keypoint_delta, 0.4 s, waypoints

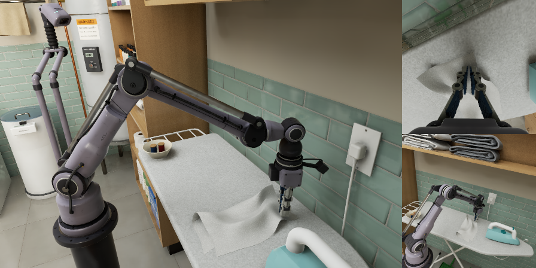R 208 517 607, 0 100 0, 0 0 -100, 6. Camera 1426, -2 42 91, 100 4 0

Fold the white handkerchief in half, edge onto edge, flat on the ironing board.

R473437485494501543505501459
